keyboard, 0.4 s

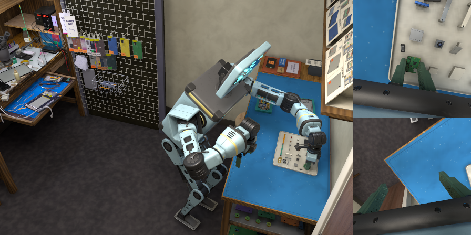R 338 1273 1188, 0 100 0, 61 0 79, 110. L 730 1455 1300, 0 100 0, 36 0 93, 25. Base. Camera 2329, 0 65 76, 100 0 0

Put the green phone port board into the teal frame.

L> d3 r31 w13 x3
